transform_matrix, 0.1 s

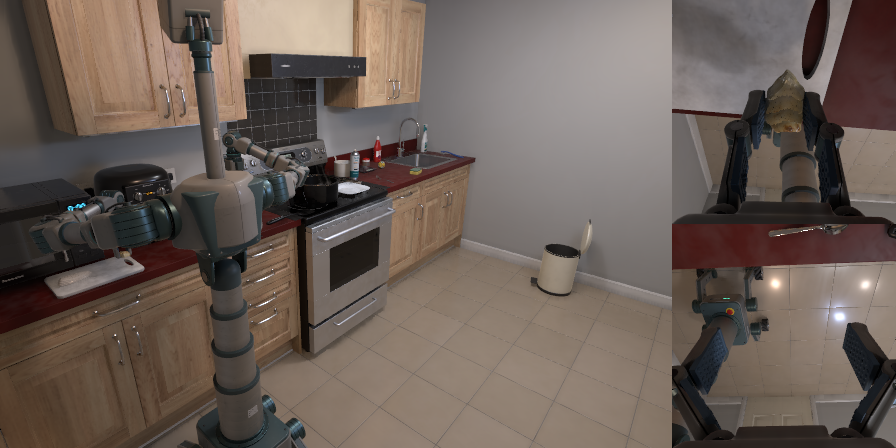R 478 -384 1162, 0 0 -100, 0 -100 0, 96. L 549 115 993, 0 0 -100, 6 -100 0, 32. Base. Camera -1015 581 1649, 63 -69 -36, -74 -67 0
right matrix: 1.000 0.000 -0.002 0.478 0.000 -1.000 0.001 -0.384 -0.002 -0.001 -1.000 1.162; gripper: 0.096
left matrix: 0.998 0.060 0.004 0.549 0.060 -0.998 0.003 0.115 0.004 -0.003 -1.000 0.993; gripper: 0.032
base: 0.000 0.000 0.000

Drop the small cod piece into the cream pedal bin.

right matrix: 1.000 0.000 -0.001 0.478 0.000 -1.000 -0.001 -0.384 -0.001 0.001 -1.000 1.162
left matrix: 0.999 0.053 0.002 0.532 0.053 -0.999 0.003 0.117 0.002 -0.003 -1.000 1.012; gripper: 0.031
